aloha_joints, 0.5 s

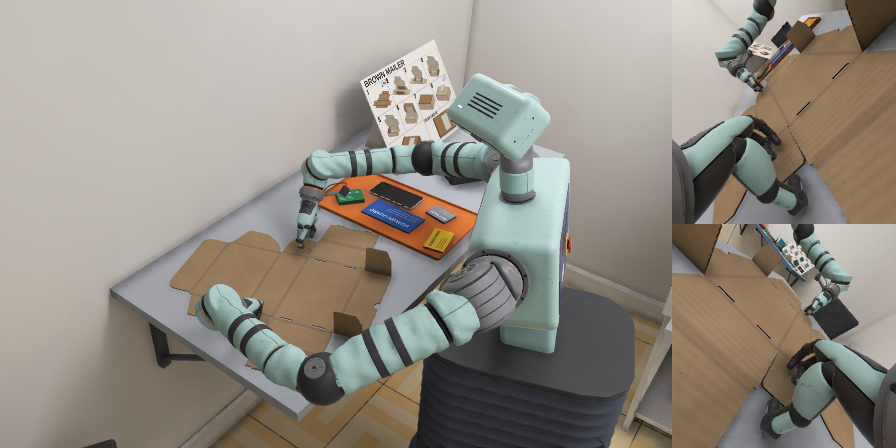R joints 60 47 -45 72 127 -81 -43, 565 -165 3, 0 10 -99, 4 99 10, 30, tips 13 10 91, 13 69 91, 5 37 63. L joints 59 47 -44 72 127 -82 -43, 564 169 3, 0 -10 -99, -4 99 -10, 30, tips 13 -10 91, 13 -68 91, 5 -37 62. Torso joints 205. Base. Camera 26 1156 1098, 27 -77 -59, -94 -33 0
[1.034, 0.824, -0.774, 1.259, 2.225, -1.424, -0.754, 0.37, 0.013, -0.010, 0.091, 0.013, -0.068, 0.091, 0.005, -0.037, 0.062, 1.039, 0.817, -0.778, 1.258, 2.217, -1.417, -0.750, 0.37, 0.013, 0.010, 0.091, 0.013, 0.069, 0.091, 0.005, 0.037, 0.063, 0.205, 0.000, 0.000, 0.000]

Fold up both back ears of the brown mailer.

[1.042, 0.801, -0.783, 1.259, 2.201, -1.408, -0.740, 0.38, 0.014, -0.009, 0.090, 0.013, -0.068, 0.091, 0.005, -0.037, 0.062, 1.047, 0.793, -0.786, 1.256, 2.193, -1.400, -0.738, 0.37, 0.013, 0.010, 0.091, 0.013, 0.069, 0.091, 0.005, 0.037, 0.062, 0.205, 0.000, 0.000, 0.000]
